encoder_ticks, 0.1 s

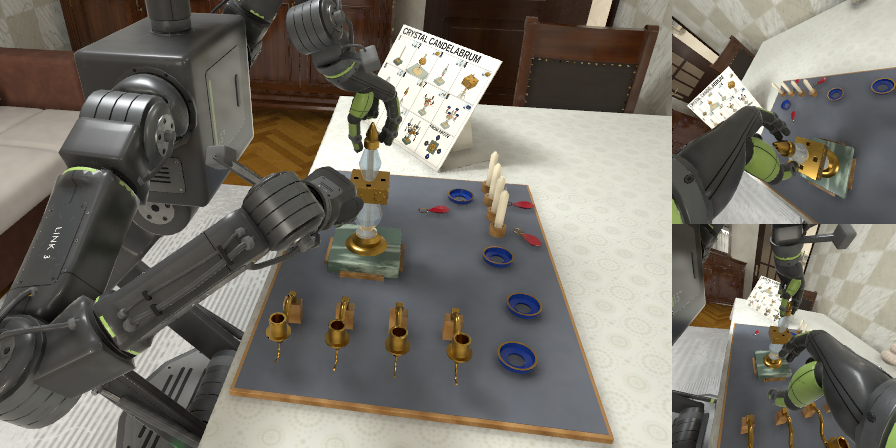R joints -3 65 17 131 123 -71 -18, 278 -195 214, -21 48 -85, 47 81 34, 53, tips 15 13 124, 24 80 126, 6 81 125, -10 40 66, -21 39 60. L joints 145 -1 -114 113 114 -83 141, 344 4 252, 0 0 -100, -70 -71 0, 42, tips 15 -19 124, 24 -76 126, 7 -76 125, -10 -41 66, -21 -39 60. Torso joints 354. Base. Camera 397 -819 616, -11 83 -54, 99 14 1
2016,2791,2243,3542,3446,1238,1846,53,15,13,124,24,80,126,6,81,125,-10,40,66,-21,39,60,3699,2031,754,3339,3349,1099,3649,42,15,-19,124,24,-76,126,7,-76,125,-10,-41,66,-21,-39,60,354,0,0,2048

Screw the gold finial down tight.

2016,2791,2242,3542,3446,1238,1846,53,15,12,124,24,80,126,6,80,125,-10,40,65,-21,39,60,3699,2031,754,3338,3349,1099,3648,39,15,-21,124,24,-73,126,7,-74,125,-10,-41,66,-21,-39,60,354,0,0,2048
